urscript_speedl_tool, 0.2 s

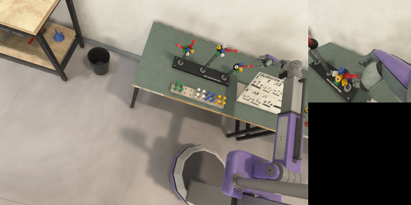R 981 925 713, -58 81 -1, 1 2 100, 34, tips 15 23 121, 24 71 123, 6 71 122, -9 32 79, -18 32 70. Base. Camera 1960, 19 92 34, 98 -20 0

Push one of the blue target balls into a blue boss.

speedl(in_tool([0.153, -0.038, 0.065, -0.09, -0.02, 0.37]), a=5)
rq_move(163)
set_thumb([0.000, 0.000, 0.000])
set_index([0.000, 0.000, 0.000])
set_middle([0.000, 0.000, 0.000])
set_ring([0.000, 0.000, 0.000])
set_little([0.000, 0.000, 0.000])
set_base([0.000, 0.000, 0.00])
